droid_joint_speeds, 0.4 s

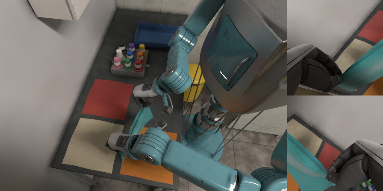R joints 41 -13 -59 83 -11 -114 84, 432 48 255, -1 0 -100, 84 -55 -1, 0, tips 16 41 123, 20 54 124, 3 49 124. L joints 52 43 -57 91 58 -58 7, 537 206 256, 0 0 -100, -84 54 0, 2, tips 15 -46 122, 20 -60 125, 4 -66 123. Torso joints 482. Base. Camera 506 400 885, -11 -53 -84, -98 21 0

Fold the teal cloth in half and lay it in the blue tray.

[0.00, 0.01, 0.00, 0.00, 0.00, 0.00, 0.00, 1.00, 0.000, 0.000, 0.000, 0.000, 0.000, 0.000, 0.000, 0.000, 0.000, 0.00, -0.01, 0.00, 0.00, 0.00, 0.00, 0.00, 1.00, 0.000, 0.000, 0.000, 0.000, 0.000, 0.000, 0.000, 0.000, 0.000, 0.000, 0.000, -0.001, -0.015]
